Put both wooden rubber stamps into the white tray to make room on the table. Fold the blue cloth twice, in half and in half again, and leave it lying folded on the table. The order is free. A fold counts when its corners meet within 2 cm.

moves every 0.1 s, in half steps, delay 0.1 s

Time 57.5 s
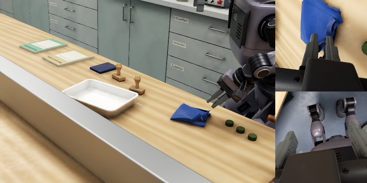C525 R569578624500600500502500600094e590536691 L573636524452582530574556464014e667569508

L508478495490500478500
L504486498494500487500
L501492498497500493500
hold
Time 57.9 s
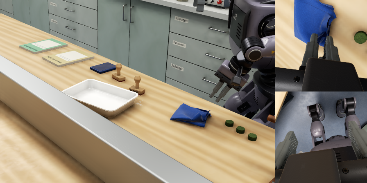C525 R569578624500600500502500600094e590536691 L574632523465590524582542461014e664567508

hold
hold
L499506502499500495503
L496514502495500485508e468496490
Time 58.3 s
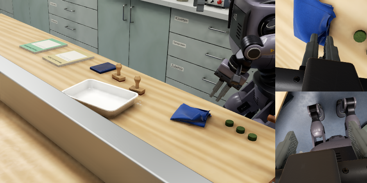C525 R569578624500600500502500600094e590536691 L574632523466591523583541461014e663567507

L492524502489500475500
L491530504485500467513
L489532503482500464500
L489530503484500465503
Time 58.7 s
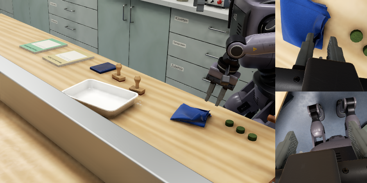C525 R569578624500600500502500600094e590536691 L572638523488598513589516458027e648571503

L491524504489500472500
L495514501491502483500
L499506502495502492500
L500502500499500497500
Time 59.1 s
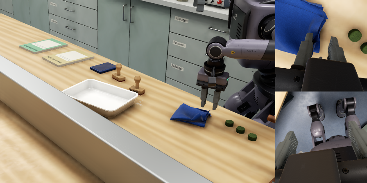C525 R569578624500600500502500600094e590536691 L571642524503600506590500457031e638581501

L500500500
hold
L501502503
L503514507
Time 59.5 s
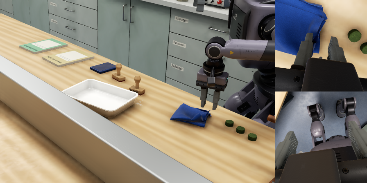C525 R569578624500600500502500600094e590536691 L571642524503600507590500457031e638581501

L509528512
L511540516
L510542518
L507534511
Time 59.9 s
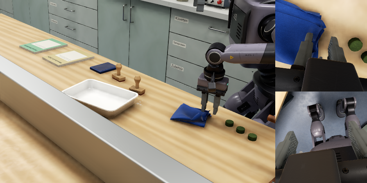C525 R569578624500600500502500600094e590536691 L573650527503600506590500457031e638581501

L502520504
L500510500
hold
hold
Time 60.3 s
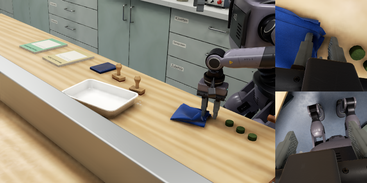C525 R569578624500600500502500600094e590536691 L573653528503600507590500457031e638582501

L500498500500500500470
hold
L500500500
hold
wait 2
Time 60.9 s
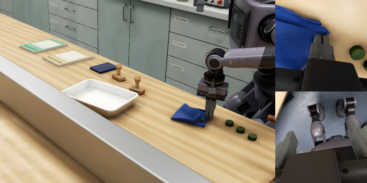C525 R569578624500600500502500600094e590536691 L573653528503600507590500457002e638582501

hold
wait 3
L496482502
L490464506
L481452512
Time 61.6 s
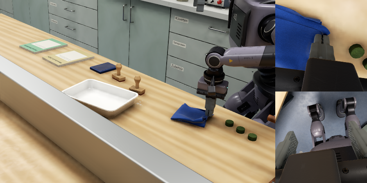C525 R569578624500600500502500600094e590536691 L572649528503600506590500457002e637582501

L475448515
L467450520
L464456525
L466468522
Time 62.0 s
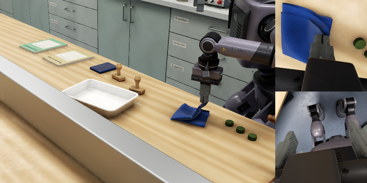C525 R569578624500600500502500600094e590536691 L566638533503600507590500457002e630591501

L471480518
L484492511
hold
hold
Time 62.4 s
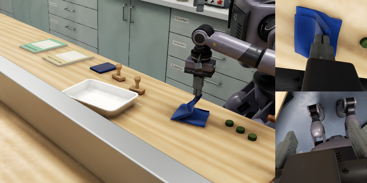C525 R569578624500600500502500600094e590536691 L562635535503600507590500457002e624596502

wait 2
L500500500
L500500500499500502500
L505506499504500509500
L511512497509500520500
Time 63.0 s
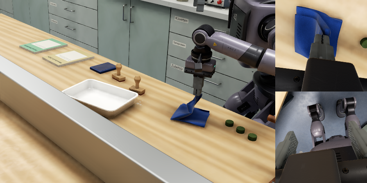C525 R569578624500600500502500600094e590536691 L562636535500600507590503457002e627594502

L515516498514500527500
L520518498515500533500
L520522498516500535500
L520524498518500536500
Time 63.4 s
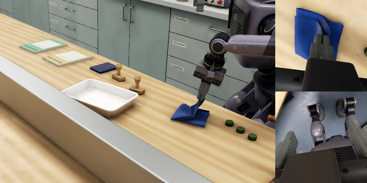C525 R569578624500600500502500600094e590536691 L566640535478596518587528458002e645572502

L518524497516498535500
L516526496514498534500
L514526497514500532500
L512526496512500526500
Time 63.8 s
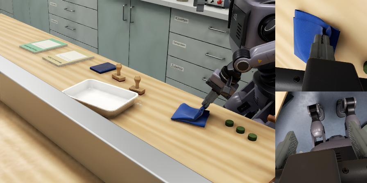C525 R569578624500600500502500600094e590536691 L570646534455585529576553463002e657565506

L509524496511500521500
L507518497507500516500
L504512498504500509500
hold
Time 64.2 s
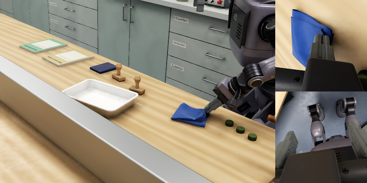C525 R569578624500600500502500600094e590536691 L572650533445576534569564467002e662569506

hold
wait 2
L500500500500500500511
hold
hold
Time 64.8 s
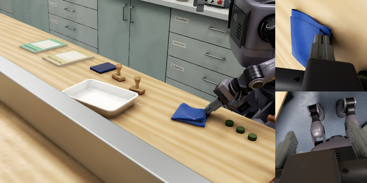C525 R569578624500600500502500600094e590536691 L572650533445576534569564467002e662569506

hold
hold
hold
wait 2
L504492498
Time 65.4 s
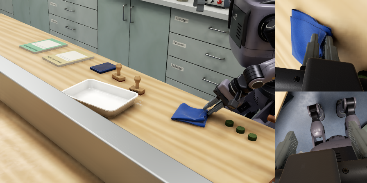C525 R569578624500600500502500600094e590536691 L572650533445576534569564467013e662569506

L508482495498500499504
L511474493497500493500
L511470490495500485514
L506472490489500475500
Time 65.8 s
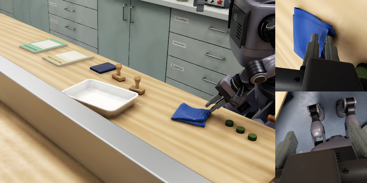C525 R569578624500600500502500600094e590536691 L574645532449580532573560466013e664565508

L499474490484500465524
L495478492483500462500
L495480492484500465503
L496484495487500471500
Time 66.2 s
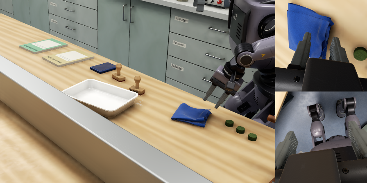C525 R569578624500600500502500600094e590536691 L573640530473594521585533460040e654562507

L498490496492500481500
L499496497496502491500
L500498500
L500500500500500500500
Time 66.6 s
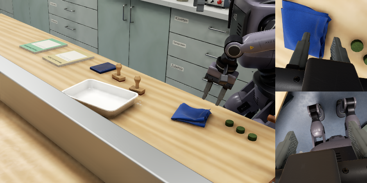C525 R569578624500600500502500600094e590536691 L573638529482597517588524458040e650564505

hold
L498500503
L487500511504500498500
L471500518508498495505
L448498529512496491500
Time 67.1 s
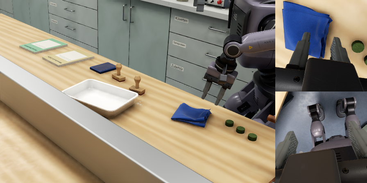C525 R569578624500600500502500600094e590536691 L571638531483597518588523459040e647567504

L430498542517496487509
L426498546518496485500
L426498546518494485500e398648511
L425498548520494486503e395608531
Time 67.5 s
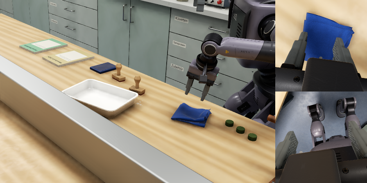C525 R569578624500600500502500600094e590536691 L556638539491595530592519465049e627596502

L414496554520496486500
L412496554521496485504
L410494558522494483500
L410494558521494485504
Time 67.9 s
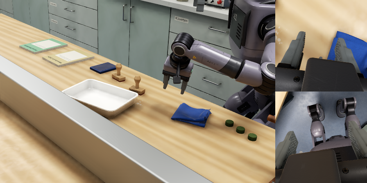C525 R569578624500600500502500600094e590536691 L538636551501589545595513472056e601610515

L408494557521494485500
L414496551521494485503
L425496544519494488500
L434496537515494490500
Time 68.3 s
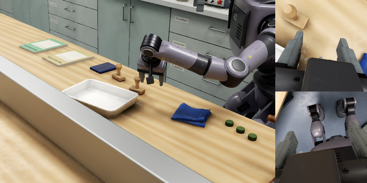C525 R569578624500600500502500600094e590536691 L519635563511580560597504477063e581607533

L446496528511494493500
L460498520508496495500
L475500511505498499500
hold
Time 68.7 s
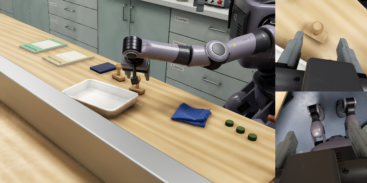C525 R569578624500600500502500600094e590536691 L508634569514573567598500480063e571598547

hold
hold
L503510511
L503520525500500500494
